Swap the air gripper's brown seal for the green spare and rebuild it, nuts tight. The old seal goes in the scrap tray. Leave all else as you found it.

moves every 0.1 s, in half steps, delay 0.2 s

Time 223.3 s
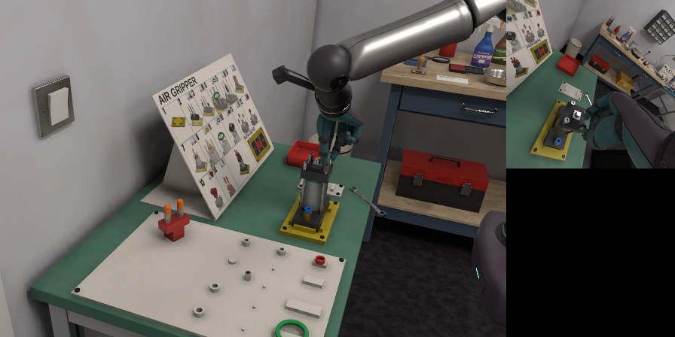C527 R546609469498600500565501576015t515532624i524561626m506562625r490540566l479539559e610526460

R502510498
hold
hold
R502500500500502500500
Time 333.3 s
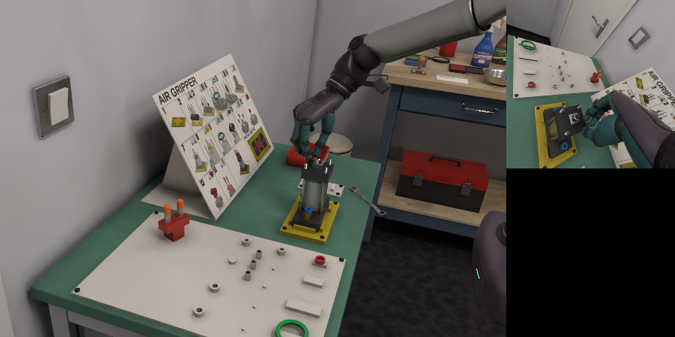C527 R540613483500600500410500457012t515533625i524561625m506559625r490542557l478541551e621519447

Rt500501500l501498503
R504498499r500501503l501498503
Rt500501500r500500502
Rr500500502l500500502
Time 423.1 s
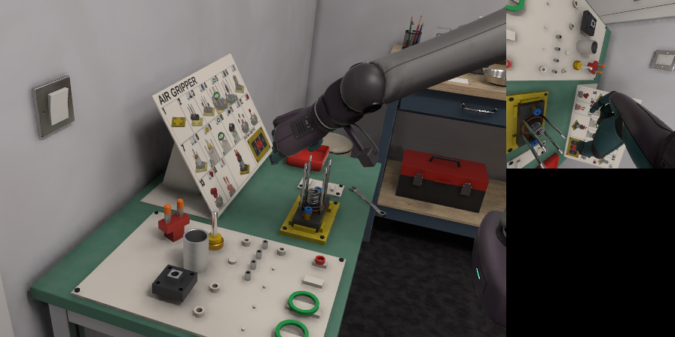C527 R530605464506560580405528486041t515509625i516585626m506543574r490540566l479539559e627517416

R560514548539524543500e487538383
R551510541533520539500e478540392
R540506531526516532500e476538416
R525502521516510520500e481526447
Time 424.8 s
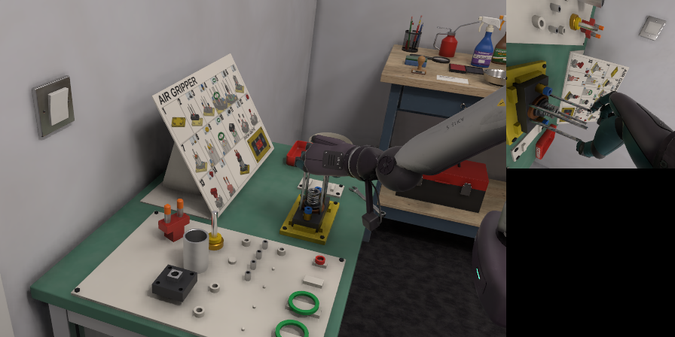C527 R543617474506537593400498507041t515509625i516585626m506543574r490540566l479539559e614531388

R504582501e430562465
R502582500
R502578502
R502568502
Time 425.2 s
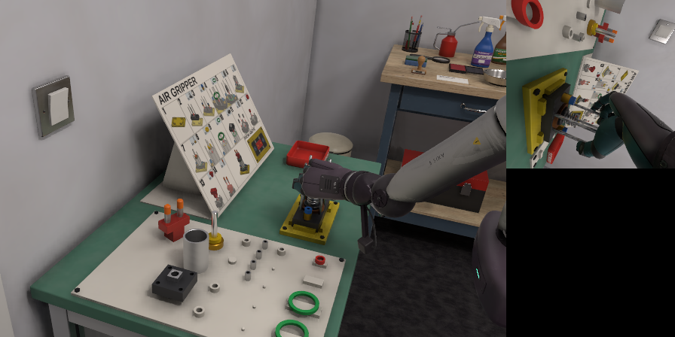C527 R543630474506537593400498507041t515509625i516585626m506543574r490540566l479539559e603540382

R504554502
R504540502
R504532502
Rr500500501
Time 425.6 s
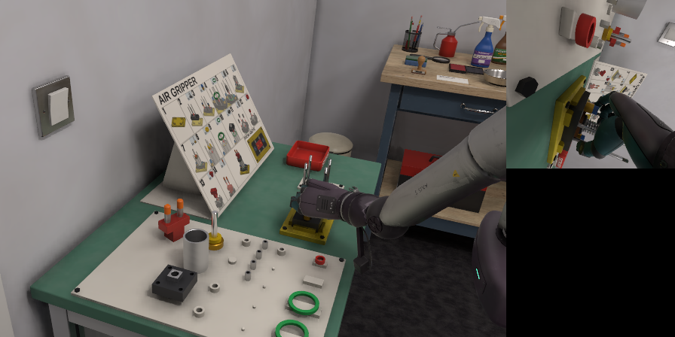C527 R543640474506537593400498507041t515509625i516585626m506543574r490540566l479539559e595548380

R502512502
R502504502
hold
Rr499500500
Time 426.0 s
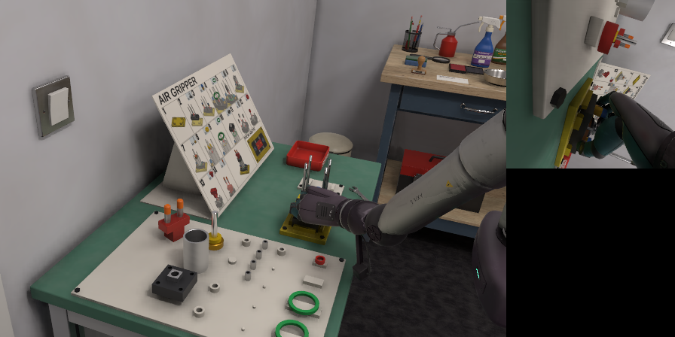C527 R543643474506537593400498507041t515508625i516585626m506543574r490540566l479539559e593550380

hold
Rt500504500i500496500
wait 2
Rt500502500r501500500
Rt500507499i500493499m500500498r501500498l500500499
Rt501513499i501487499m500500497r500500497l501500497
Rt501514499i501486499m500500497r500500497
Rt501516498i501485498m500500497r500500497l501501497
Rm500500497r500500497l501501497
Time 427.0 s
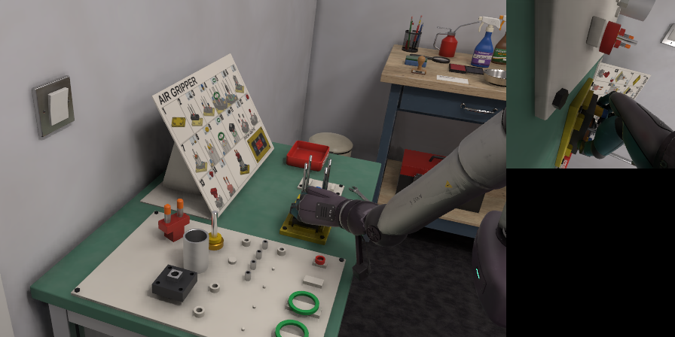C527 R543643474506537593400498507037t515511624i515581626m506543571r490540563l479539557e593550380

Rm500500497r500500497
Rm500500497r500500497l500500498
Rm500500497r500500497l500500498
hold
Rt500512499i501489499m500500498
Rt500504500i500496500m500500501r500500501
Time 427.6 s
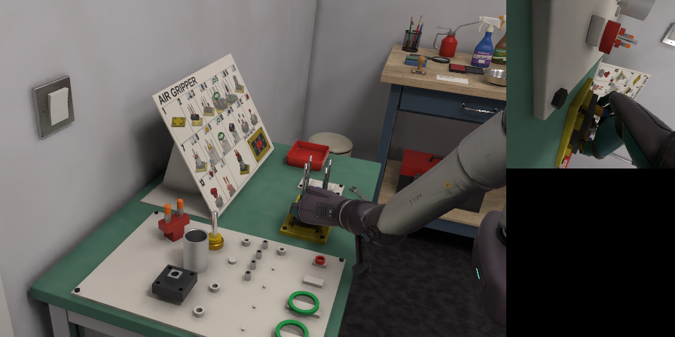C527 R543643474506537593400498507038t515510624i514582625m506544568r490540559l479540553e593550380

Rt500499500i500501500l500500501
Rt500497500i500503500
Rt500497500i500503500
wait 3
R502484500
R502474498502502500500
R502480498
R502496500i500501500m500500501r500500502l500500502
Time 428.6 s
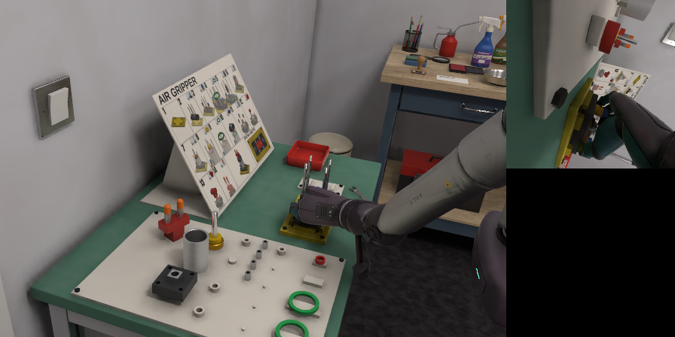C527 R543642474506537593400498507042t515508624i514584625m506544568r490540560l479540554e594548380

R502510500m500500504l500499504
R502518502t500501500m500500505
Ri501500500r500500502l500499504
R502508502m500500503r500500502l500500502
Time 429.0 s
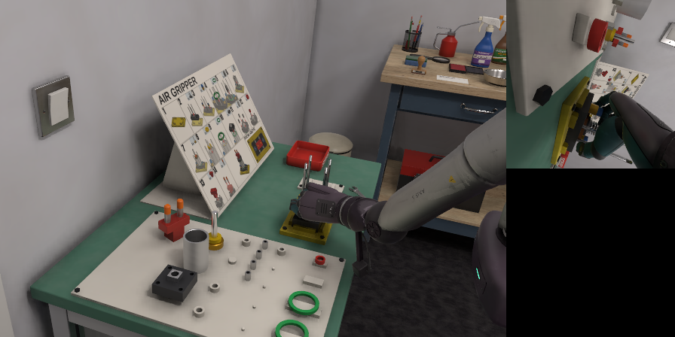C527 R543641474507537593400498508042t515507624i514585625m506543570r490540561l479539556e594549380

Rr500500502
Rr500500502l501500501
hold
Rr500500502
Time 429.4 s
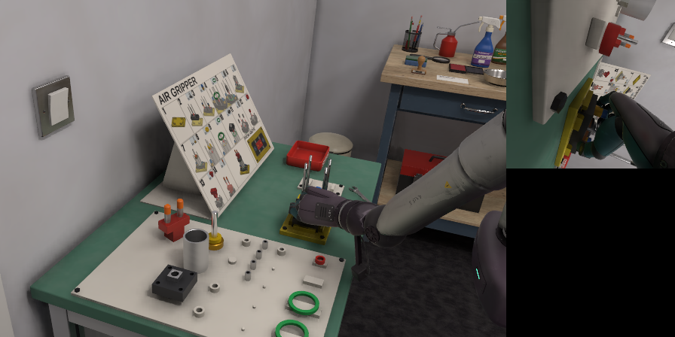C527 R543643474507537593400498508041t515508624i515585625m506543574r491540565l479539559e593550380

Rt500505500i500495500
hold
Rt500505500i500495500
Rt500502500i500498500
Rt500508500i500492500m500500498r499501499l500501499
Rt501513499i501487499m500500497r500500497l500500497
Rt501515499i501485499m500500497l501500497
Rt501516498i502485498m500500497r500500497l501500497
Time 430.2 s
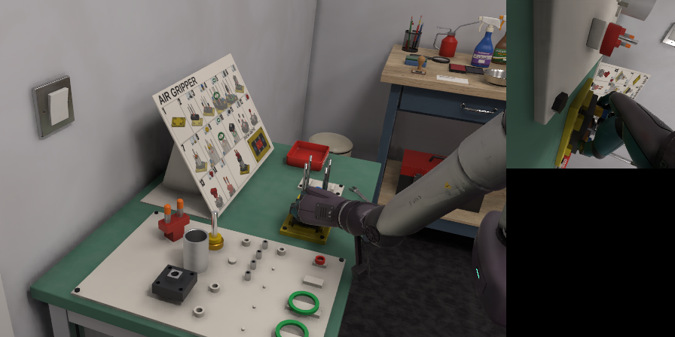C527 R543643474507536593400498508037t515511624i515581625m506544572r490540565l479539559e593550380

Rm500500497r500500497l501501497
Rm500500497r500500497
Rm500500497r500500497l500500498
Rm500500497r500500497l500500498
hold
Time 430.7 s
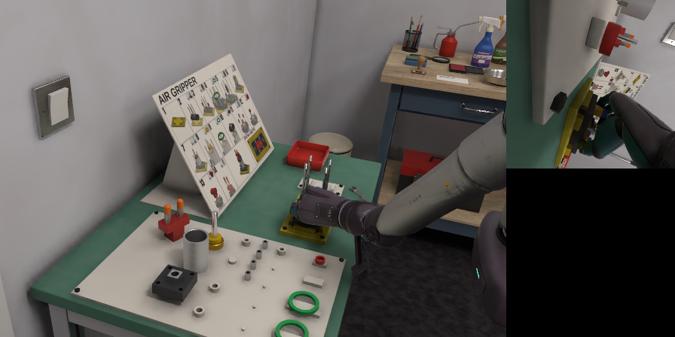C527 R543642474507537593400498508036t515512624i515580625m506544569r491540560l479540554e593550380

Rt500512499i501489499
Rt500504500i500496500m500499500r500500501
Rt500499500i500501500m500500501l500500501
Rt500497500i500503500
Rt500497500i500503500
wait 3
Rm500500499
hold
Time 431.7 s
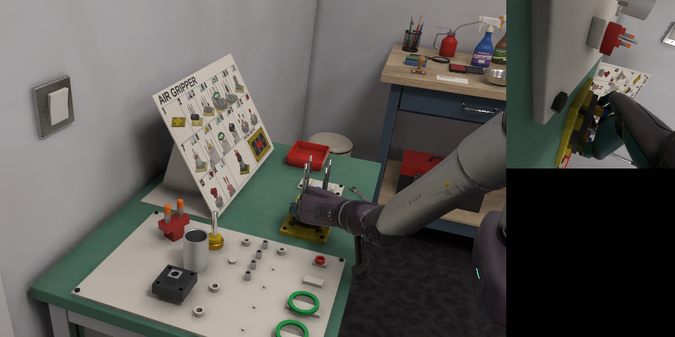C527 R543643474507537593400498508042t515507624i515584625m506544568r491540559l479540554e593550380

hold
R502486500e512490498
R502474500498498502500e522480503
R502480500
R504496501i500501500m500500501r500500501l500500501
R502512500t500501500m500500504r500500502l500500503
R504518501m500500505
